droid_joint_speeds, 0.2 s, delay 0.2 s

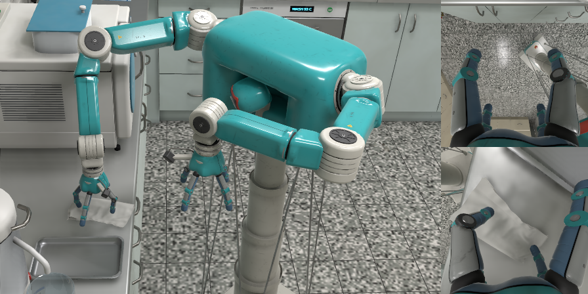R joints 80 50 -119 88 -87 38 -66, 459 -299 43, 4 4 -100, 48 -88 -1, 89, tips 0 -51 123, 98 0 106, 0 51 123, -98 0 107. L joints 89 43 -71 100 -84 92 -15, 435 109 325, 0 0 -100, 0 -100 0, 126, tips 0 73 123, 73 0 123, 0 -73 123, -73 0 123. Torso joints 635. Camera 1285 837 1263, -63 -51 -58, -66 75 5

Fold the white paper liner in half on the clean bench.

[-0.15, -0.10, 0.03, -0.21, -0.01, -0.09, -0.14, 0.30, 0.000, 0.000, 0.000, 0.000, 0.000, 0.000, 0.000, 0.000, 0.000, 0.000, 0.000, 0.000, 0.00, 0.01, 0.00, 0.01, 0.00, 0.00, 0.01, 0.00, 0.000, 0.000, 0.000, 0.000, 0.000, 0.000, 0.000, 0.000, 0.000, 0.000, 0.000, 0.000, 0.000]
